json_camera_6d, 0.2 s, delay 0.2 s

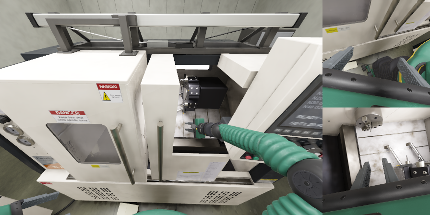R 179 131 738, -34 9 93, -3 -100 9, 30. L -379 368 399, 44 32 84, 82 22 -52, 110. Base. Head 1 39. Camera 1929, 0 -78 -63
{"right": {"position": [0.179, 0.131, 0.738], "rotation": [-0.939, -0.001, -0.345, -0.031, -0.996, 0.086], "gripper": 0.030}, "left": {"position": [-0.379, 0.368, 0.399], "rotation": [0.353, -0.921, 0.163, 0.824, 0.224, -0.520], "gripper": 0.110}, "base": [0.000, 0.000, 0.000], "head": [0.026, 0.674]}

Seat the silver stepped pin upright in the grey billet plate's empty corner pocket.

{"right": {"position": [0.177, 0.131, 0.733], "rotation": [-0.939, 0.001, -0.345, -0.031, -0.996, 0.082], "gripper": 0.030}, "left": {"position": [-0.381, 0.371, 0.395], "rotation": [0.352, -0.922, 0.160, 0.824, 0.225, -0.520], "gripper": 0.110}, "base": [0.051, 0.029, 0.001], "head": [0.026, 0.674]}
